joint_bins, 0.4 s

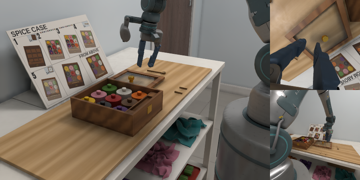R joints 6 28 106 13 40 25, 579 -16 895, 12 14 -98, 63 75 18, 28. Torso joints 107. Base. Camera -175 806 1270, 63 -66 -41, -72 -69 0

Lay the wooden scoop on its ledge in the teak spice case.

134 125 133 121 118 184 80 128 128 128 128
